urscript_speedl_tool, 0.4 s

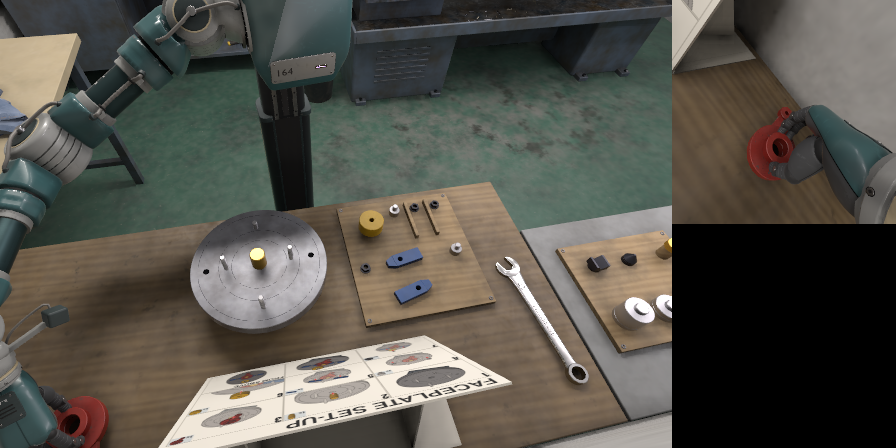R -412 694 90, 0 100 0, 52 0 -85, 43, tips 15 16 124, 24 75 126, 6 73 125, -10 41 57, -22 42 51. Base. Camera 734, 2 82 58, 100 -2 0

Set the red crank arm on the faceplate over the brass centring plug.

speedl(in_tool([0.001, 0.002, -0.016, 0.00, 0.00, 0.00]), a=5)
rq_move(179)
set_thumb([0.000, 0.000, 0.000])
set_index([0.000, 0.000, 0.000])
set_middle([0.000, 0.000, 0.000])
set_ring([-0.001, 0.006, -0.004])
set_little([0.000, 0.000, 0.000])
set_base([0.000, 0.000, 0.000])
